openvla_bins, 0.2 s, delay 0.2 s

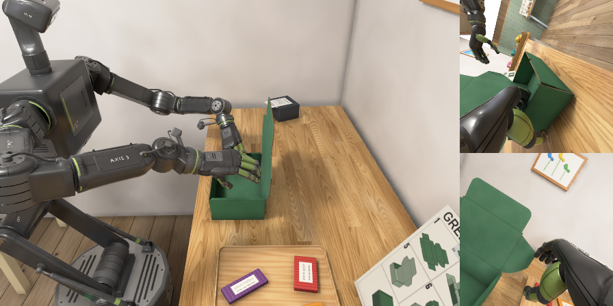R 31 67 857, 49 61 62, 86 -45 -24, 61, tips 15 9 124, 21 85 125, 4 85 125, -13 86 122, -27 88 109. L 32 36 1219, 47 82 34, 11 -44 89, 50, tips 15 -15 125, 21 -79 125, 4 -79 126, -13 -80 122, -27 -81 110. Base. Camera 1543, -5 -84 -55

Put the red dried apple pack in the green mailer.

111 147 134 120 120 159 164 128 128 128 128 128 128 128 128 128 128 128 128 128 128 128 128 128 128 128 128 128 133 128 128 128 128 128 128 128 128 128 128 128 128 128 128 128 128 128 128
